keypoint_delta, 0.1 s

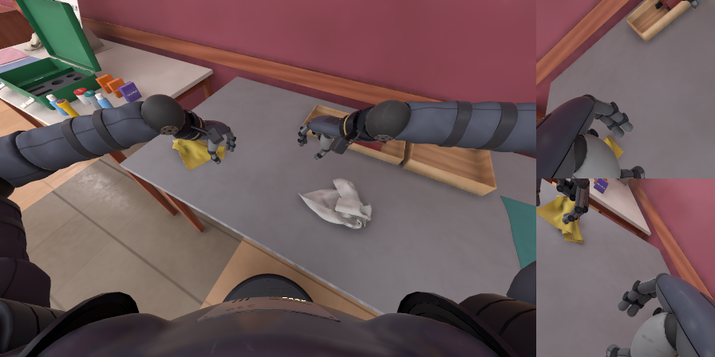R 126 382 384, -12 98 15, -60 -19 77, 44, tips 15 17 124, 23 76 125, 6 77 125, -10 40 66, -22 39 60. L -136 403 383, 0 100 0, -47 0 -88, 44, tips 15 -17 124, 23 -76 125, 6 -76 125, -10 -40 66, -22 -40 59. Base. Head 0 54. Camera 524, 0 81 58, 100 0 0

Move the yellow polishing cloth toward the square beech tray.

R466503507501498498509503494t500500500i500500500m500500499r500500500l500500500 L460510514508501504492500501t500500500i500500500m500501500r500500499l501500499
